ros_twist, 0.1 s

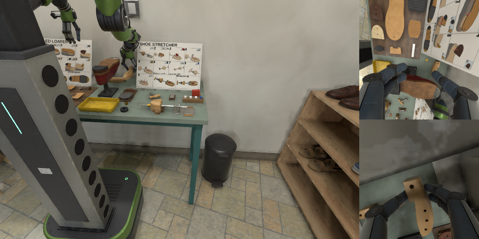R 590 -131 884, 21 -6 -98, -23 -97 1, 30, tips 0 -26 144, 12 17 146, -12 25 146. L 439 118 1093, 0 0 -100, 100 2 0, 50, tips 0 34 145, 12 -33 147, -12 -33 147. Base. Camera -580 -518 1265, 83 3 -56, 5 -100 2

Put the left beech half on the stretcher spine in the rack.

right_twist: {linear: {x: 0.011, y: 0.024, z: 0.086}, angular: {x: -0.17, y: -0.11, z: 0.18}}
right_gripper: {position: 0.015}
right_thumb: {thumb_x: 0.000, thumb_y: 0.000, thumb_z: 0.000}
right_index: {index_x: 0.000, index_y: 0.000, index_z: 0.000}
right_middle: {middle_x: 0.000, middle_y: 0.000, middle_z: 0.000}
left_twist: {linear: {x: 0.000, y: 0.000, z: 0.000}, angular: {x: 0.00, y: 0.00, z: 0.00}}
left_gripper: {position: 0.050}
left_thumb: {thumb_x: 0.000, thumb_y: 0.000, thumb_z: 0.000}
left_index: {index_x: 0.000, index_y: 0.000, index_z: 0.000}
left_middle: {middle_x: 0.000, middle_y: 0.000, middle_z: 0.000}
cmd_vel: {linear: {x: 0.000, y: 0.000}, angular: {z: 0.00}}
